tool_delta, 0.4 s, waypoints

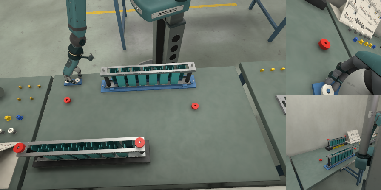R -407 748 546, 0 100 0, -71 0 -71, 19, tips 15 28 124, 24 62 126, 6 62 126. Base. Camera 773, -4 86 50, 100 4 0

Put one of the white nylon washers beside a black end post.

R500500481500500500484t501510498i499495499m500495498 B500500500
